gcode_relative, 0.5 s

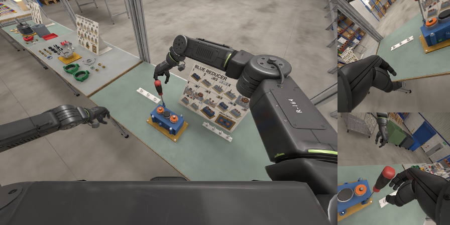R 592 36 1147, 0 -1 -100, 4 100 -1, 21, tips 13 22 104, 20 55 105, 5 55 105, -8 34 56, -18 33 50. L 422 324 1042, 0 0 -100, -99 17 0, 10, tips 13 -24 105, 13 -56 106, 5 -37 62, -9 -34 55, -18 -33 50. Base. Head 0 56. Camera 126 3 1550, 56 0 -83, 0 -100 0

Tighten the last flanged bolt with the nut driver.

T1 G91 G1 X-1.0 Y-0.6 Z0.2 A0.2 B-0.1 C-52.0 S15.0
T1 M100 (thumb) 0.6 5.7 -1.1
T1 M100 (index) -0.5 -1.9 -0.5
T1 M100 (middle) 0.1 -2.8 -0.8
T2 G91 G1 X-0.1 Y0.0 Z0.0 A0.0 B0.0 C0.0 S9.6
